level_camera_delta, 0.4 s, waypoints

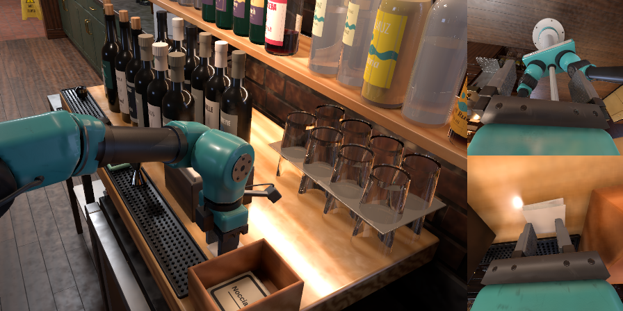R -3 552 578, -1 100 0, 53 0 -85, 35. L -521 261 647, 0 100 0, 47 0 -88, 94. Camera 577, 2 52 85, 100 -4 0

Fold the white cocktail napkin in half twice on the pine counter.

R496498500500500500509
